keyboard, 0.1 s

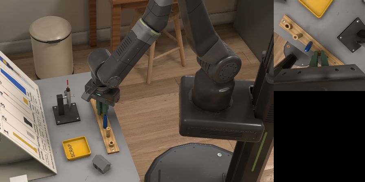R -65 1149 1105, 1 100 0, -89 0 45, 9. Camera 1991, 3 69 73, 100 -5 0

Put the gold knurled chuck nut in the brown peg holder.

> f1 x9
